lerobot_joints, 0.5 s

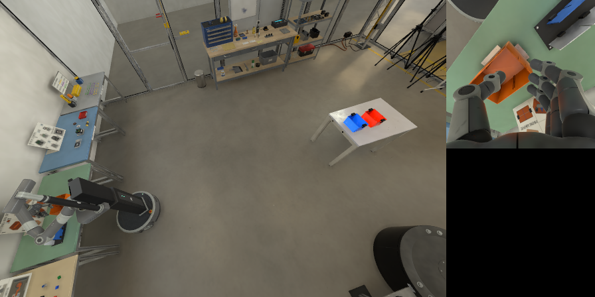R joints -21 104 -115 117 23 162 173, 475 -245 1002, 7 -1 -100, 91 42 5, 46, tips 0 -43 176, 30 26 178, 0 26 178, -30 26 178. Torso joints 784. Base. Camera -1052 1201 2584, -24 -44 -86, -79 60 -9
{"j1.pos": -21.4, "j2.pos": 104.0, "j3.pos": -115.0, "j4.pos": 116.7, "j5.pos": 23.4, "j6.pos": 162.5, "j7.pos": 172.9, "grip.pos": 30, "thumb_x.pos": 0.0, "thumb_y.pos": -43.0, "thumb_z.pos": 175.8, "index_x.pos": 30.3, "index_y.pos": 26.3, "index_z.pos": 178.2, "middle_x.pos": 0.0, "middle_y.pos": 26.3, "middle_z.pos": 178.2, "ring_x.pos": -30.3, "ring_y.pos": 26.3, "ring_z.pos": 178.2, "t1.pos": 784.2, "forward.pos": 0.0, "left.pos": 0.0, "turn_left.pos": 0.0}

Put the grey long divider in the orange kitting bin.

{"j1.pos": -21.5, "j2.pos": 103.5, "j3.pos": -114.4, "j4.pos": 116.6, "j5.pos": 22.6, "j6.pos": 163.5, "j7.pos": 172.5, "grip.pos": 17, "thumb_x.pos": 0.0, "thumb_y.pos": -31.2, "thumb_z.pos": 175.9, "index_x.pos": 30.3, "index_y.pos": 21.3, "index_z.pos": 178.2, "middle_x.pos": 0.0, "middle_y.pos": 21.3, "middle_z.pos": 178.2, "ring_x.pos": -30.3, "ring_y.pos": 21.3, "ring_z.pos": 178.2, "t1.pos": 783.9, "forward.pos": 0.0, "left.pos": 0.0, "turn_left.pos": 0.0}
